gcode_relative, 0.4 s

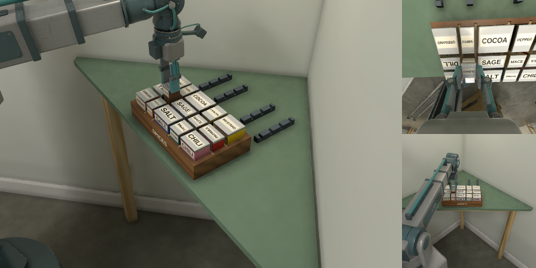R 581 300 125, 0 0 -100, 69 -72 0, 29. Camera 782 -543 711, -11 74 -66, 99 14 0

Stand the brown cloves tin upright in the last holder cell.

G91 G1 X-0.7 Y0.4 Z-1.6 A0.0 B0.0 C0.0 S0.0
